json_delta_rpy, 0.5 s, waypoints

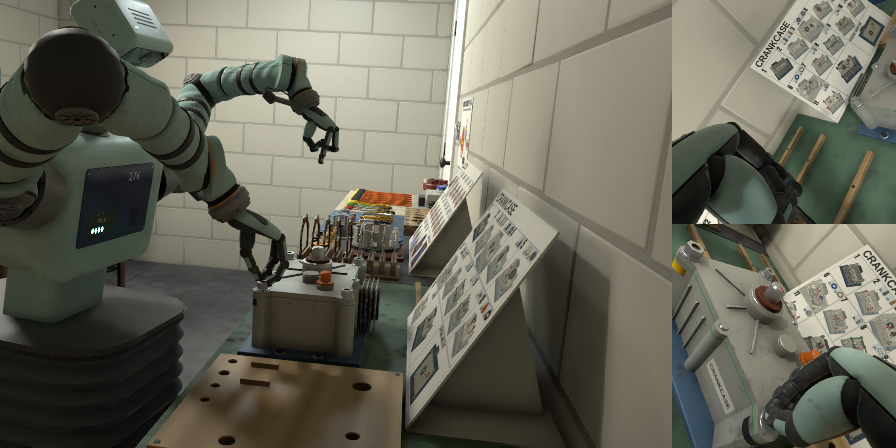R 393 -28 982, 0 0 -100, 84 54 0, 0, tips 16 38 102, 18 41 102, 2 50 106. L 360 363 1142, 0 0 -100, -98 20 0, 0, tips 18 -37 67, 14 -40 105, 5 -37 62. Camera 741 -872 1241, -26 95 -18, 96 28 6

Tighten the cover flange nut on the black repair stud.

{"right": {"position": {"x": 4.2, "y": -4.5, "z": -6.1}, "rotation": {"roll": -0.2, "pitch": -0.1, "yaw": -0.2}, "thumb": {"thumb_x": -2.7, "thumb_y": -6.5, "thumb_z": 2.6}, "index": {"index_x": 0.8, "index_y": 5.6, "index_z": 3.0}, "middle": {"middle_x": 1.3, "middle_y": -3.1, "middle_z": -0.2}}, "left": {"position": {"x": 2.5, "y": -3.0, "z": 0.2}, "rotation": {"roll": 0.1, "pitch": 0.1, "yaw": 0.0}, "thumb": {"thumb_x": -0.1, "thumb_y": 0.0, "thumb_z": 0.1}, "index": {"index_x": -0.3, "index_y": -0.6, "index_z": 0.3}, "middle": {"middle_x": 0.0, "middle_y": -0.3, "middle_z": -0.3}}}
